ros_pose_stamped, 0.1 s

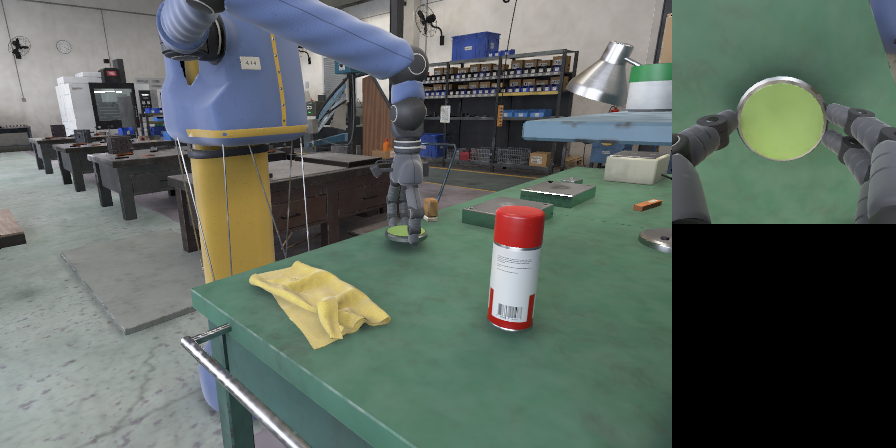R 825 -74 892, 0 0 -100, -82 57 1, 90, tips 0 -60 177, 15 52 178, -15 53 178. Camera 1411 -822 1175, -72 64 -28, 67 74 -3
pose: {position: {x: 0.8247, y: -0.0743, z: 0.8918}, orientation: {x: 0.465, y: -0.885, z: -0.003, w: 0.001}}
gripper: {position: 0.0898}
thumb: {thumb_x: 0.0000, thumb_y: -0.0597, thumb_z: 0.1766}
index: {index_x: 0.0152, index_y: 0.0523, index_z: 0.1780}
middle: {middle_x: -0.0152, middle_y: 0.0528, middle_z: 0.1781}

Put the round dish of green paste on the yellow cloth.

pose: {position: {x: 0.8378, y: -0.0948, z: 0.9193}, orientation: {x: 0.465, y: -0.885, z: -0.002, w: 0.001}}
gripper: {position: 0.0750}
thumb: {thumb_x: 0.0000, thumb_y: -0.0424, thumb_z: 0.1757}
index: {index_x: 0.0152, index_y: 0.0371, index_z: 0.1768}
middle: {middle_x: -0.0152, middle_y: 0.0377, middle_z: 0.1769}
